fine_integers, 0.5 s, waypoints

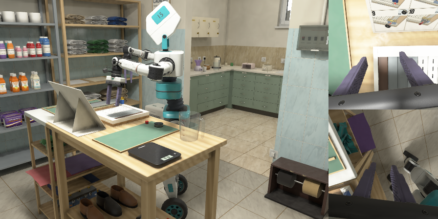R 394 -180 177, -1 -1 -100, -92 -39 1, 34. L 366 439 144, 12 19 -97, 83 -56 0, 74. Base. Camera -92 2108 572, 8 -96 -26, -100 -8 1
39407,-18017,17746,26092,-17301,-89,3404,36644,43918,14382,-26622,-14213,-2994,7405,0,0,0

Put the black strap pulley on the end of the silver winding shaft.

39399,-18007,17757,26093,-17304,-80,3404,28360,46440,13131,-20198,-19960,-3929,7405,-2,6,5
